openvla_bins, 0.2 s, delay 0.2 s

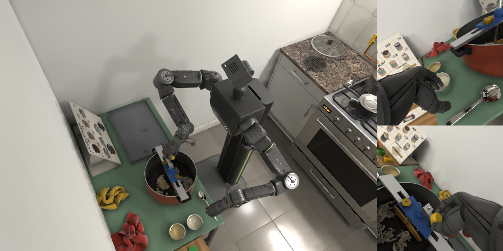R -92 174 1556, -6 59 81, -78 48 -41, 16, tips 12 25 104, 19 54 105, 5 52 105, -9 36 47, -18 35 43. L 127 452 1535, -17 39 90, 88 -36 32, 35, tips 13 -15 105, 18 -63 105, 3 -63 105, -10 -64 102, -24 -66 92. Base. Camera 1620, 6 -59 -81

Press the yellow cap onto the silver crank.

127 133 124 130 126 130 3 128 128 128 128 128 128 128 128 128 128 128 128 128 128 128 128 128 128 128 128 128 113 128 128 128 128 128 128 128 128 128 128 128 128 128 128 128 128 128 128
